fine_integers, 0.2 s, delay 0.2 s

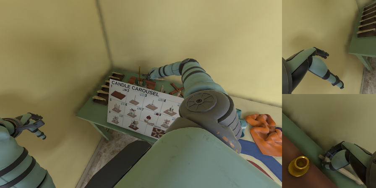R 536 -580 14, 22 2 -97, 62 -78 13, 14, tips 13 25 105, 19 52 106, 5 52 105. L 441 154 227, 0 0 -100, -100 0 0, 81, tips 13 10 103, 18 -89 104, 3 -90 105. Base. Head -41 49. Camera 85 -53 627, 44 -43 -78, -66 -75 4
53628,-57959,1450,28895,10243,3392,1442,1262,2518,10465,1947,5223,10567,498,5218,10513,44076,15432,22692,22213,-22199,-55,8060,1276,1033,10332,1781,-8903,10426,344,-8951,10525,0,0,0,-7189,8501

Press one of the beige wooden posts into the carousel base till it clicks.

52618,-58676,1387,29078,9683,3382,38,1250,2926,10359,1883,4832,10466,500,5019,10477,44067,15403,22707,22215,-22202,-35,8060,1276,1033,10332,1781,-8903,10426,345,-8951,10525,4,-1,2,-7183,8502
